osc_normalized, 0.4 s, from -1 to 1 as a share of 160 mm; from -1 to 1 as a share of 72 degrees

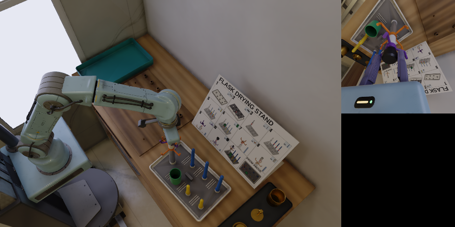R 492 -333 263, 0 1 -100, 35 94 1, 39. Base. Camera 246 -743 1145, 29 45 -84, 80 -60 -5

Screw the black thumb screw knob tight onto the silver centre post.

[-0.090, -0.013, 0.001, 0.001, -0.013, 0.630, -0.10, 0.000, 0.000, 0.000]
